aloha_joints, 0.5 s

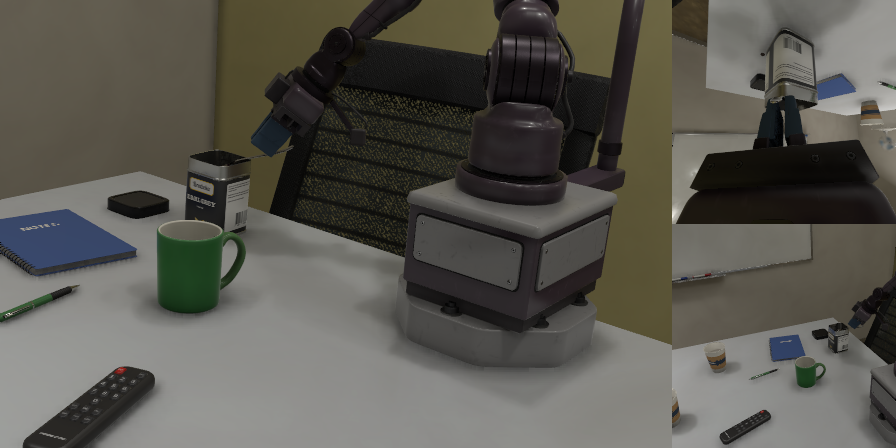R joints 57 47 49 119 -35 6 -37, 424 -38 143, 48 33 -81, -69 72 -12, 7. Camera -518 1010 479, 58 -76 -31, -78 -62 7
[0.990, 0.821, 0.855, 2.077, -0.606, 0.112, -0.640, 0.07]

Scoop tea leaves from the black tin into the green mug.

[1.119, 0.930, 0.924, 2.117, -0.769, -0.006, -0.615, 0.00]
